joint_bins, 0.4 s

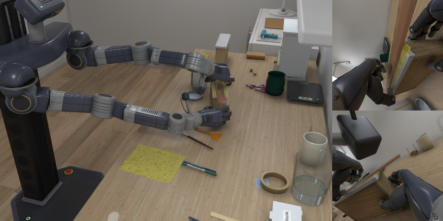R joints -33 73 75 28 23 -42 -20, 742 170 809, 10 97 -21, 99 -7 13, 52, tips 15 13 125, 21 80 125, 3 79 125, -13 80 122, -28 77 109. L joints 1 98 -89 23 35 -88 18, 717 272 882, -20 72 -66, -96 -27 1, 30, tips 15 -16 107, 16 -78 108, 6 -43 74, -10 -40 65, -22 -40 57. Torso joints 331. Camera 919 -1121 1531, -26 83 -50, 95 30 0

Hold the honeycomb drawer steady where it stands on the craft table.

128 128 128 128 128 128 128 99 128 128 128 128 128 128 128 128 128 128 128 128 128 128 128 126 134 130 124 128 126 122 78 128 128 128 128 128 128 128 128 128 128 127 128 128 128 129 128
